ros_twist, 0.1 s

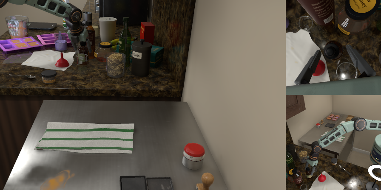R 876 -1 91, 42 20 -88, 42 -91 0, 70. Camera -46 -1138 576, 70 55 -45, 64 -77 6

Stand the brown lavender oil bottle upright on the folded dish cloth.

twist: {linear: {x: 0.003, y: 0.011, z: -0.017}, angular: {x: 0.00, y: 0.00, z: 0.00}}
gripper: {position: 0.070}
